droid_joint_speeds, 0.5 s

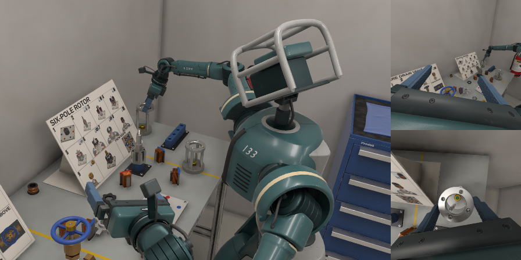R joints 66 99 -76 67 -74 62 -25, 345 -726 136, 37 -7 -93, -17 -98 0, 79. L joints 45 40 16 103 -68 88 -41, 443 271 446, 36 -93 -7, -90 -33 -27, 110. Torso joints 375. Base. Camera 435 917 948, -17 -86 -49, -99 14 9

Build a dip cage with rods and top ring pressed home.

[-0.05, -0.09, -0.05, -0.08, 0.03, -0.10, -0.04, 0.37, 0.00, 0.00, 0.00, 0.00, 0.00, 0.00, 0.00, 0.00, 0.000, 0.000, 0.000, 0.000]
